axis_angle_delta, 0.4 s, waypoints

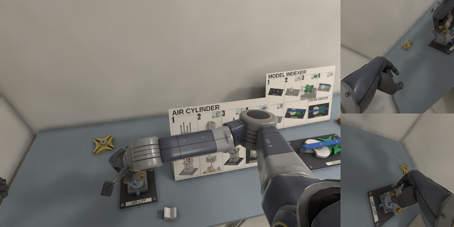R 426 36 137, 0 0 -100, 81 58 0, 11, tips 15 28 124, 16 65 126, 7 43 75, -10 40 66, -22 39 59. L 397 334 232, 1 0 -100, -94 34 -1, 12, tips 15 -28 124, 15 -66 125, 7 -44 74, -10 -40 66, -21 -39 60. Base. Head -18 42. Camera 113 -24 672, 71 -23 -67, -31 -95 0

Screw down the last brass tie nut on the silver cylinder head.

right position: 0.0 0.0 -1.0; rotation: 0.06 -0.02 1.00 7.0; thumb: 0.0 0.0 -0.1; index: 0.0 0.0 0.0; middle: 0.0 0.0 0.0; ring: 0.0 0.0 0.0; little: 0.1 0.0 0.0
left position: 0.0 -0.1 0.0; rotation: 1.00 -0.01 -0.04 0.1; gripper: 1.2; thumb: 0.0 0.0 0.0; index: 0.0 0.0 0.0; middle: 0.0 0.1 0.0; ring: 0.0 0.0 0.0; little: 0.1 0.0 -0.1
base: 0.0 0.0 0.0
head: 0.1 0.0
